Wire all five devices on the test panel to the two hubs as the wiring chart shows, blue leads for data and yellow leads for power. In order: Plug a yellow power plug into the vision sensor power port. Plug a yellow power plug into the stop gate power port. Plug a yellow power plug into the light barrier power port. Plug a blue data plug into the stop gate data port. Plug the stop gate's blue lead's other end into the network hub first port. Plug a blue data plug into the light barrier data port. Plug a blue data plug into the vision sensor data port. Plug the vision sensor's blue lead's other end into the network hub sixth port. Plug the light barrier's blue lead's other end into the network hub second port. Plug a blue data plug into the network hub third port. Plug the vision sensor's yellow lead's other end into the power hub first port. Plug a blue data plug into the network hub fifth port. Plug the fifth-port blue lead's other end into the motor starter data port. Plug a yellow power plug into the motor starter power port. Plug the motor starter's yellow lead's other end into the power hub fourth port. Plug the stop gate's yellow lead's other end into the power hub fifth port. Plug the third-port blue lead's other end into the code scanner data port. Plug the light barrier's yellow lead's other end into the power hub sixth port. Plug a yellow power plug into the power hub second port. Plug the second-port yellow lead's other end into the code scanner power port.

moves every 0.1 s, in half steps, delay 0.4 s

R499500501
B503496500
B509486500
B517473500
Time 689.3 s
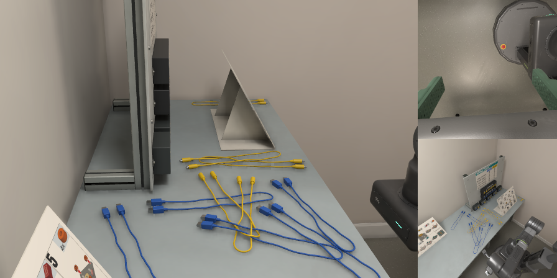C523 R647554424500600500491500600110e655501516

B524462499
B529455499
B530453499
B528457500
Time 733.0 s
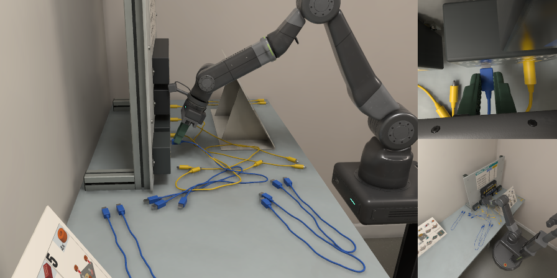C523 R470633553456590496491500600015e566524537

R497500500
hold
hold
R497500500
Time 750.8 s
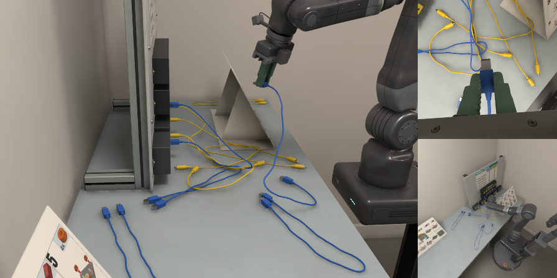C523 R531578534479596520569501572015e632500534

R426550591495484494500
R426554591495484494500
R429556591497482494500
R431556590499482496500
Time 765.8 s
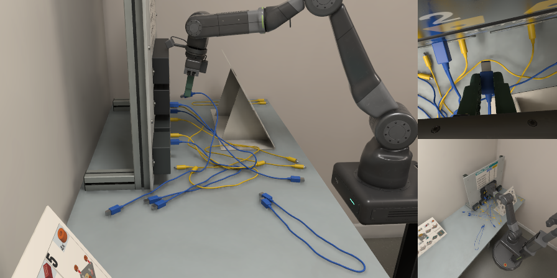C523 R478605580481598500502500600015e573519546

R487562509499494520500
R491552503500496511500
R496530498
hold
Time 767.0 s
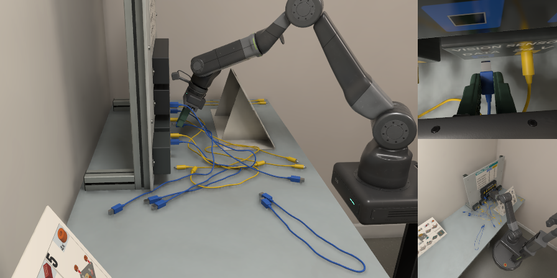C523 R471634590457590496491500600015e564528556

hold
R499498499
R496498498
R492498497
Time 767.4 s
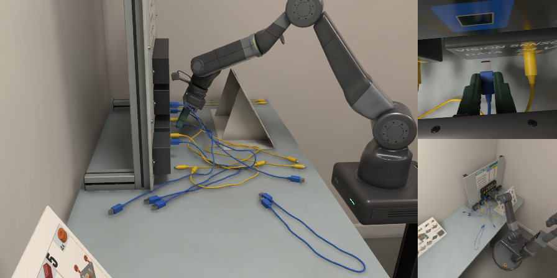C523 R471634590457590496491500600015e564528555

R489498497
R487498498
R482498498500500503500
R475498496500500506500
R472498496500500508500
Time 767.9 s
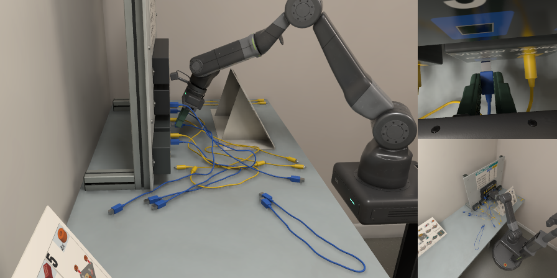C523 R469634589456590496491500600015e563529555

hold
hold
R490498498501500504500
R499498499501500501500
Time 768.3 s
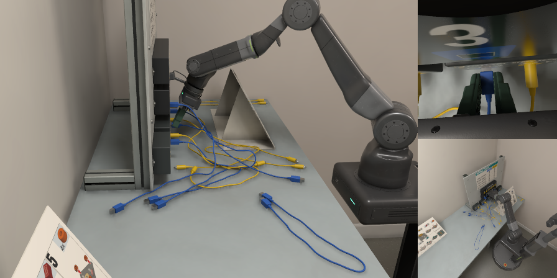C523 R466634589456590496491501600015e561531555

R499498499500500500500
R499498499
hold
hold
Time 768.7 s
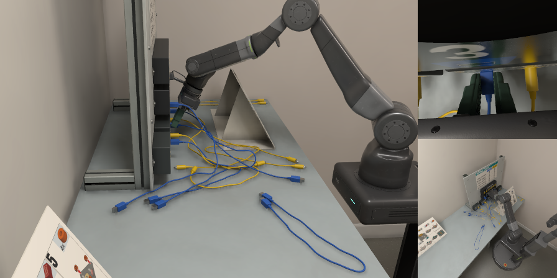C523 R466634589456590496491500600015e561531555

R500498497
R501498499500500500512
hold
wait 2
R504494499
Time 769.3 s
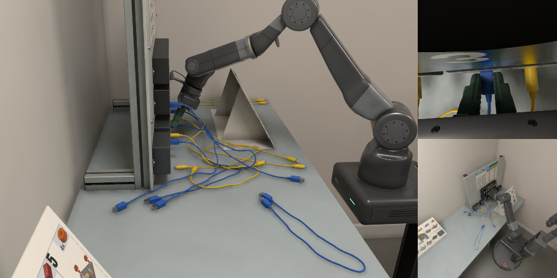C523 R466634589457590496491501600015e561531555

R510476499
R517452501501500499500
R525426501502502493500
R530408497500502489500
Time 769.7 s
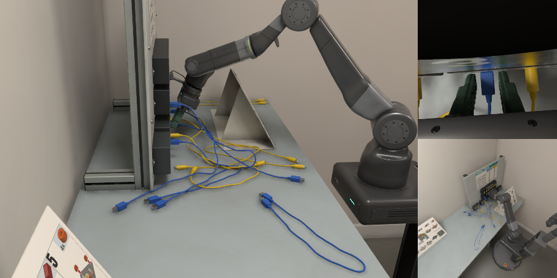C523 R466634589457590496491501600027e561531555

R527400491500502486500
R525404482501502483540
R523408460502502484540
R522416436500502489540
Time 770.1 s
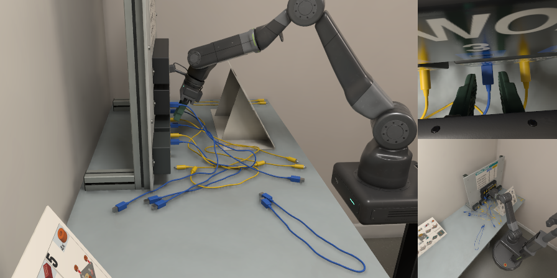C523 R470622590460592497492500600027e568524553

R520436407502500493540
R517460386500500497528
R511484374
R506500371
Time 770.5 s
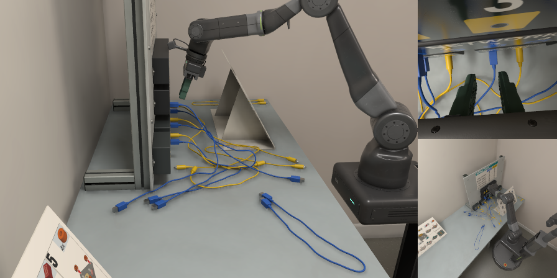C523 R474604585469595497493500600027e573520550

R500512371500498500500
R497518371
R493524372499498501500
R491528374499498501500
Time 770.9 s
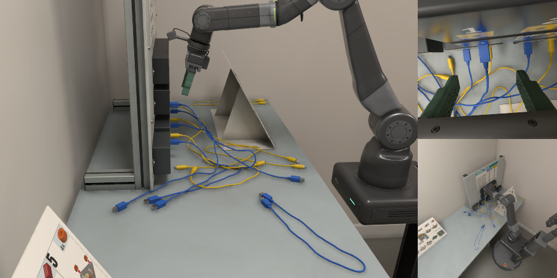C523 R478595559472596498494500600073e581514537

R489528377499496501500
R486530376
R481534378499496501500
R477536379500494503500
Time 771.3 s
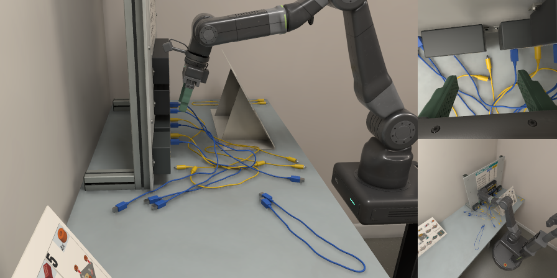C523 R476599535471596498493500600073e581514529

R470540383500492503500
R464542388498492504500
R452546402498490504500
R443550419498486507500
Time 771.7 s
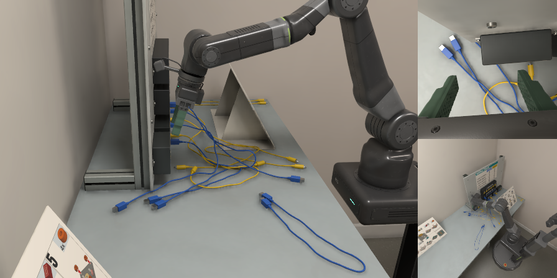C523 R472607505471596497490500600073e575520515

R431558452497480508500
R426562482497476511500
R433568505495480510500
R450570511497486508500
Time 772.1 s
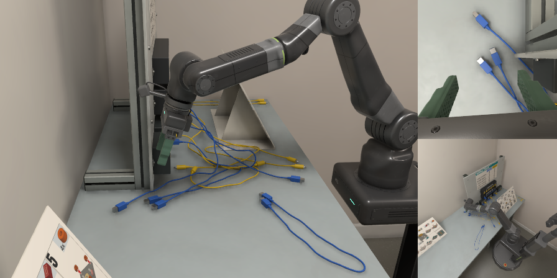C523 R463617481469595495483500599073e565531503

R470564512498492504500
R486554505
R494530503
R500510503
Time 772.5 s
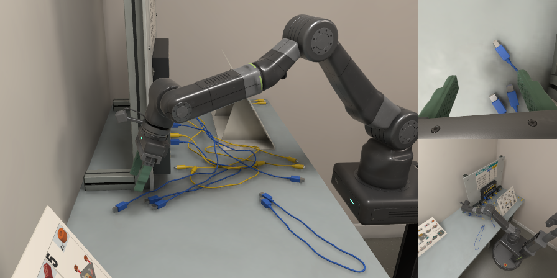C523 R448631477464593488469500595073e553544501

hold
hold
hold
hold
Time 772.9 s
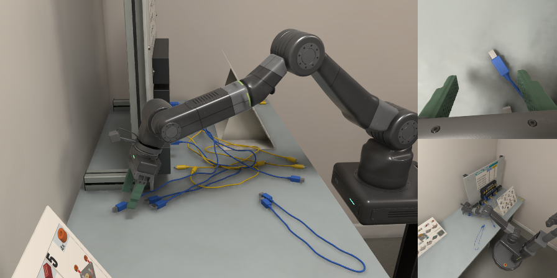C523 R445641478464592487467500594073e550549501

R503498503
R503498506
hold
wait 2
R507498488500488500526
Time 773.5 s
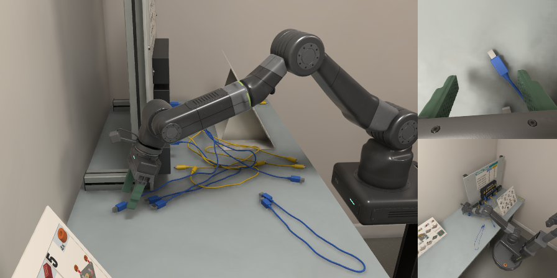C523 R445641478464592487467500594073e550549501

R515500475500474500500
R517500468499468501500
R517504468499468501500
R518508467500468500500
R518514469500470500500
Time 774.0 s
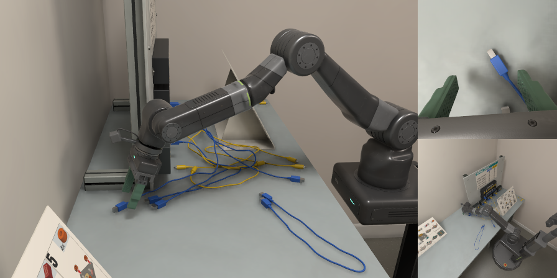C523 R446641476465592485461500592073e550548501

R514522476500478500500
R509530486500486500500
R503520497500492500500
R497504506
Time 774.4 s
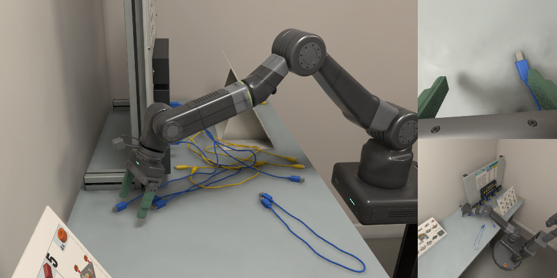C523 R450643469469592477440500580099e550549500

R494490508
R494488508
R493488510
R493488510
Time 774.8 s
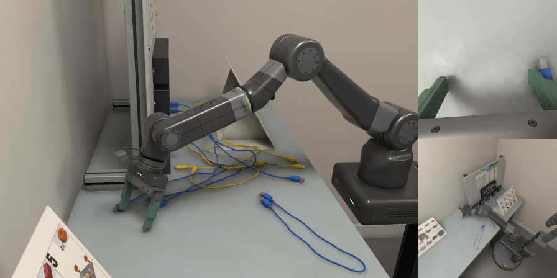C523 R450648467471592474433500574099e549551499

R491492511
R490494512
R490496512
R494496511499502501500
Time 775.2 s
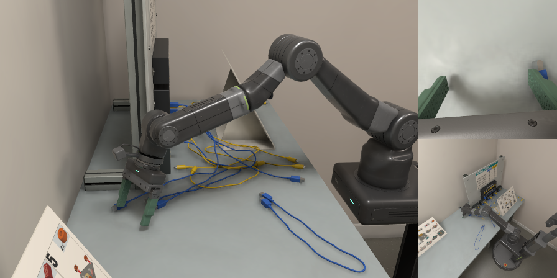C523 R449646468471592474433500574099e548552500

R497488514499512501500
R498480521500526500500
R498480527500536500500
R496486528500540500500
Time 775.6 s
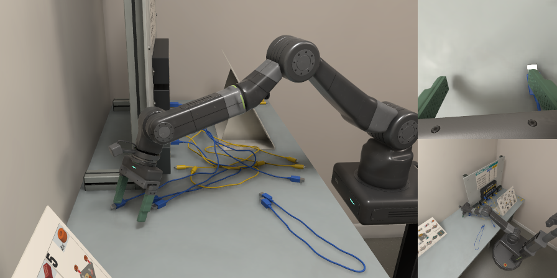C523 R446645471471592474433500574099e547552501

R499492528500538500500
R499494523500532500500
R500494514500518500500
hold
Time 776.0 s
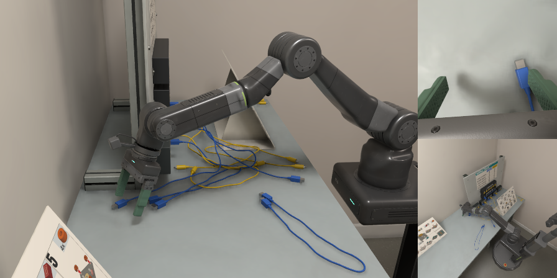C523 R445642475466592480450500586099e549549502

R503498503
hold
R501500501501502501494
R497516503500504500500
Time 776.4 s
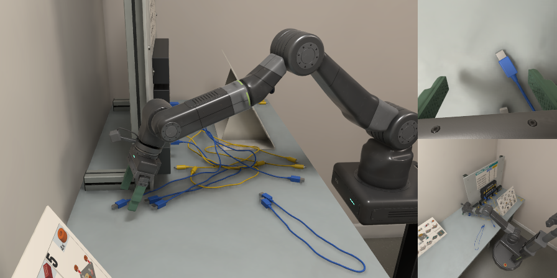C523 R445641479463592487467500594099e550548502

R496532501500506500500
R493536501
R497530500
R499516501
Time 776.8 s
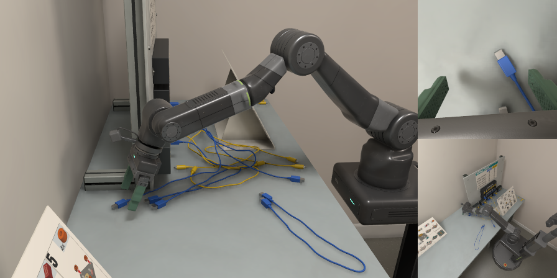C523 R445641479463592488468500595099e549549501

R501506501500502500500
hold
R501498501500500500460
R501498501500500500460
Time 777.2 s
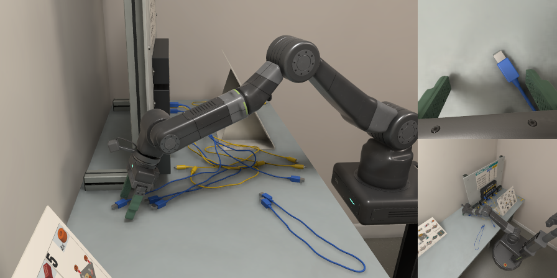C523 R443649479463592488470500595093e547553500

R503498503500500500460
R504498502500500500460
R501496501499500501467
hold
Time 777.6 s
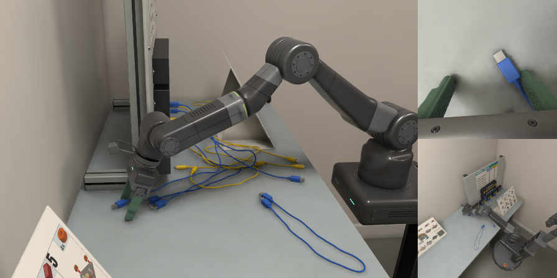C523 R443649479463592489470500596072e547553500

hold
hold
hold
hold
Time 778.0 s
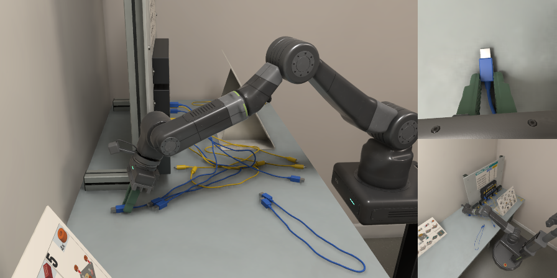C523 R443649479462592488471500596015e547553500

R501498501500500500523
hold
hold
hold
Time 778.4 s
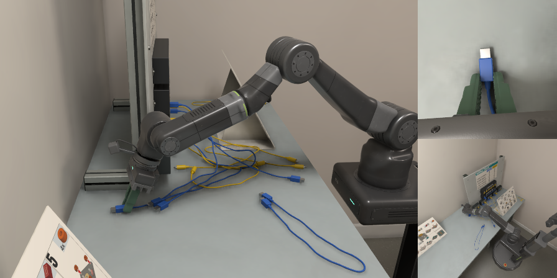C523 R443649479463592488471500596015e547553500

hold
hold
hold
hold
R496498501
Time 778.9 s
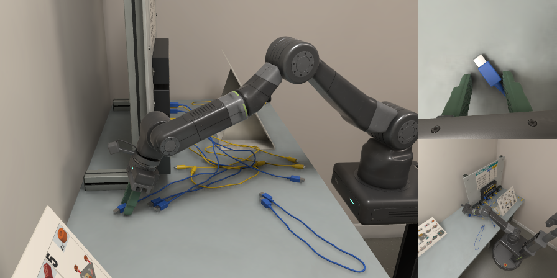C523 R443649479463592488471500596038e547553500

R490498501500500500503
R487500501
R489498502
R494498503
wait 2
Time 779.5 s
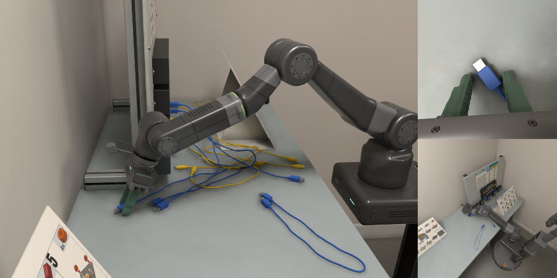C523 R441649479463592488470500596039e546555500

R501498501500500500460
hold
hold
R503498500
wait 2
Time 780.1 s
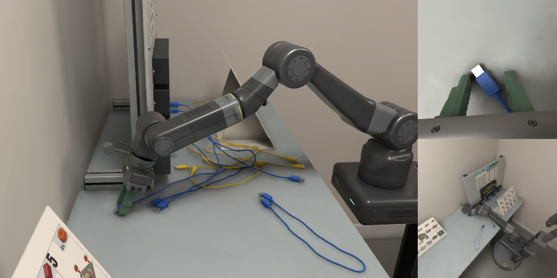C523 R440649479463592489470500596041e545556501

hold
hold
hold
R506472500
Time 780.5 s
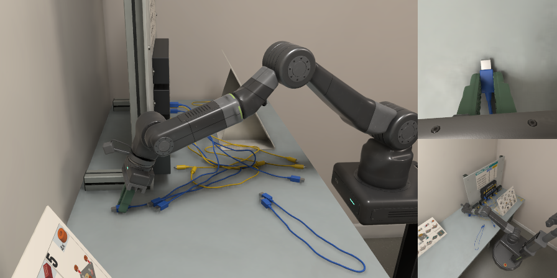C523 R440649479463592489471500596015e545556500

R510446502
R518428502500502500500
R521424502
R525418501
R528418501500502500500
R532414502
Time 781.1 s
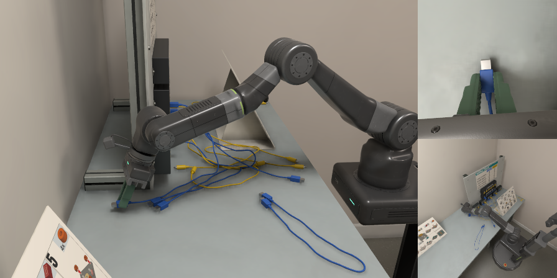C523 R442642479463592489471500596015e549550501

R535412503500502500500
R540406501500502500500
R544402500500504500500
R555396500500504500500
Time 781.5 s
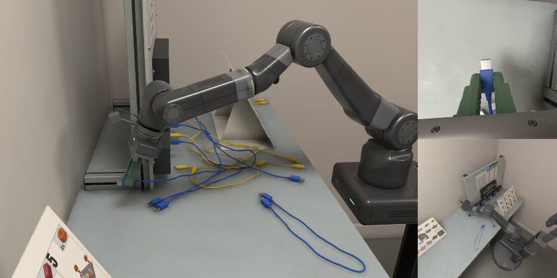C523 R447625479462592489472500596015e557539503

R564392501501504499500
R573390505501506499500
R579394511499508499500
R584402523499508499500
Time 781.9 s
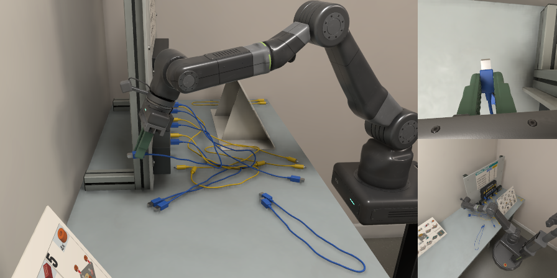C523 R454607479462592490474500597015e565530505

R582414538501508499500
R569436565501506499500
R551458589500506500500
R530482614
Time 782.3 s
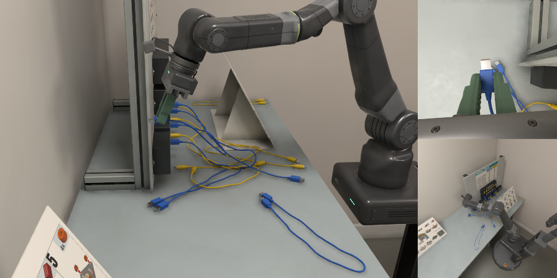C523 R469584480461592491478500598015e581518509

R518496628500504500500
R508508635500504497500
R503514635501504499500
R497520634
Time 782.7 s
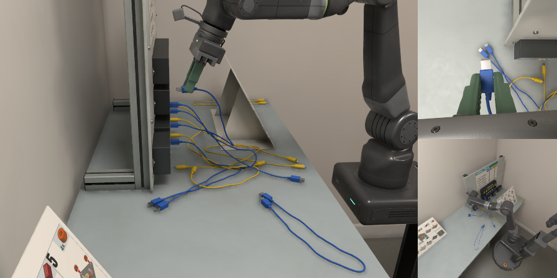C523 R485569496461592493483500599015e598507521

R494522634500504500500
R493524633
R491524631
R491526631503502500500
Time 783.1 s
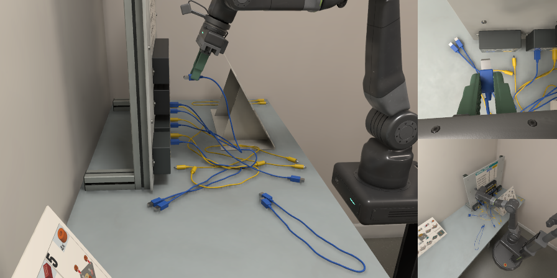C523 R486571521462592494485500599015e600506527

R490528633
R491528631500504500500
R490526630
R490528630
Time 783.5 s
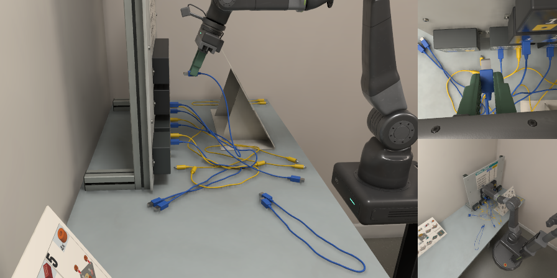C523 R484577553462592494487501599015e594508537

R489530631503502500500
R489530628
R487532627501502501500
R485536624
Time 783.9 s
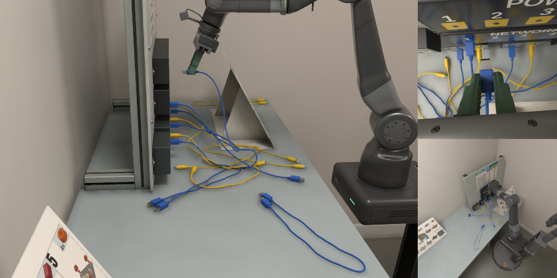C523 R481583578462592495489501599015e588511545

R482542615501504501500
R477550590
R470556558
R464552526
